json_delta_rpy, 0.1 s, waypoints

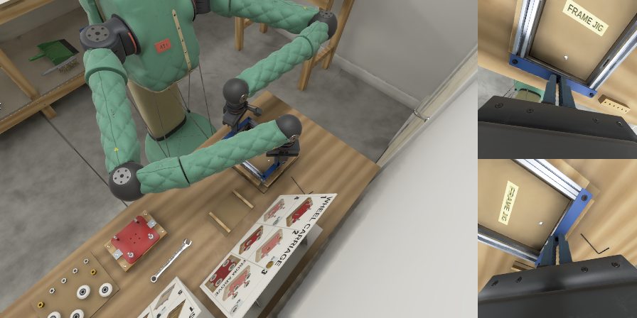R 798 -67 71, 0 0 -100, 73 69 0, 7. L 577 -65 71, 0 0 -100, 21 -98 0, 7. Base. Camera 1018 -549 974, -32 37 -87, 74 67 2

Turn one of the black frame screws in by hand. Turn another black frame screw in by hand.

{"right": {"position": {"x": 0.0, "y": 0.5, "z": 0.9}, "rotation": {"roll": 0.0, "pitch": 0.1, "yaw": -13.2}, "grip": 0.04}, "left": {"position": {"x": 0.3, "y": 0.5, "z": 0.4}, "rotation": {"roll": 0.0, "pitch": 0.1, "yaw": -15.7}, "grip": 0.04}, "base": {"forward": 0.0, "left": -0.5, "turn_left": 0.0}}
